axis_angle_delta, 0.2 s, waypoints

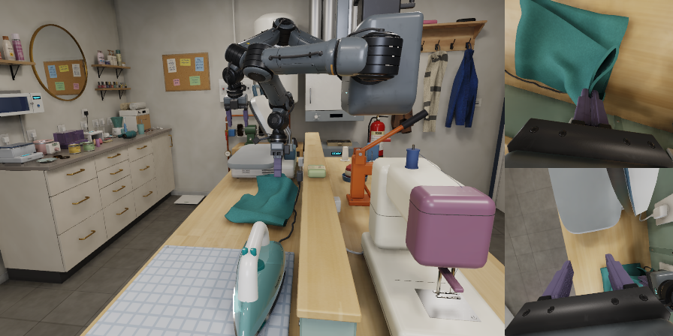R 505 -222 304, 0 -26 -97, -100 0 0, 60. L 324 -80 118, 0 21 -98, 0 -98 -21, 5. Base. Camera 210 1111 452, 17 -95 -25, -99 -17 -3

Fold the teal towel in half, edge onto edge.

right position: 0.0 0.0 0.0
left position: -1.3 0.1 -0.1; rotation: 0.22 0.71 0.67 0.6; gripper: 0.0
base: 0.0 0.0 0.0
